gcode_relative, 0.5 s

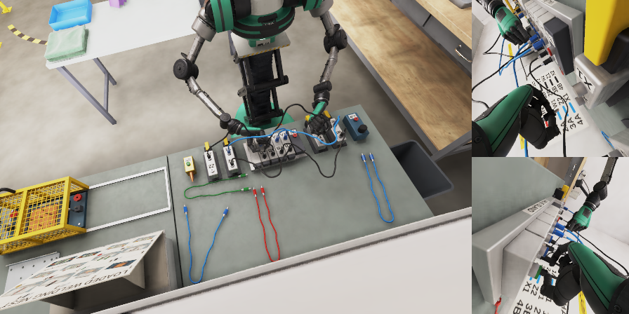R 593 -177 90, 95 14 -26, -14 99 3, 9, tips 20 30 107, 20 62 108, 7 45 63, -10 43 56, -22 42 51. L 613 99 126, 96 20 -20, -20 98 0, 3, tips 19 -33 107, 19 -56 108, 6 -45 63, -10 -43 56, -22 -42 51. Base. Camera 1053 -338 992, -46 3 -89, 25 96 -9

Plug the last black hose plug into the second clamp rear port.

T1 G91 G1 X-9.6 Y-1.5 Z17.1 A0.0 B0.0 C0.0 S11.2
T1 M100 (thumb) -1.0 -0.1 -0.7
T1 M100 (index) -1.0 0.7 0.0
T1 M100 (middle) 0.0 -0.5 7.8
T1 M100 (ring) 0.1 -0.8 6.1
T1 M100 (little) 1.0 -1.4 5.7
T2 G91 G1 X0.0 Y0.0 Z0.0 A0.0 B0.0 C0.0 S0.0
